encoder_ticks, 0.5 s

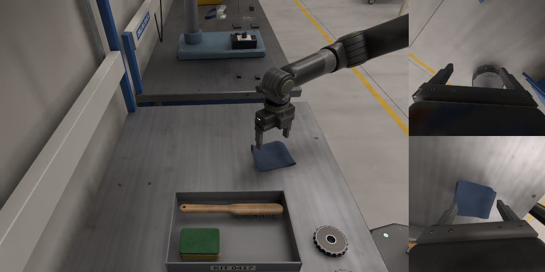R joints 8 56 75 56 -92 97, 417 -589 963, -5 2 -100, -96 29 5, 93. L joints 44 9 54 10 -97 5, 641 234 949, 0 0 -100, 0 -100 0, 110. Torso joints 879. Camera 1010 -242 1547, -50 -57 -65, -72 69 -5
2142,2682,2901,2680,1002,3147,93,2547,2145,2661,2164,949,2109,110,879

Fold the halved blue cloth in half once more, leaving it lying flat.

2202,2647,2828,2632,1005,3170,53,2548,2145,2658,2164,950,2108,110,879
